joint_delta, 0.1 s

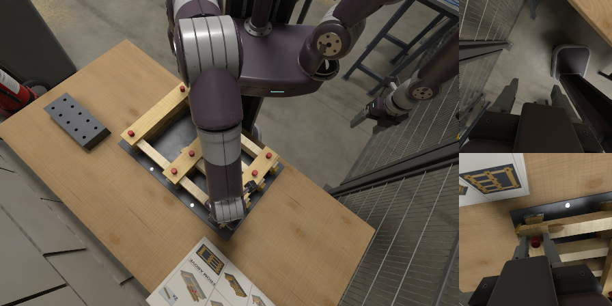R joints -16 47 17 79 0 36 52, 507 -63 114, 0 0 -100, -59 -81 0, 31. L joints 59 12 30 127 0 10 -71, 189 404 156, 0 0 -100, -20 -98 0, 69. Torso joints 788. Base. Camera 562 -85 768, -36 4 -93, -6 100 7

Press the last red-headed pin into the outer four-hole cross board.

R499496499502500502500500 L500500500500500500499500 B500500500
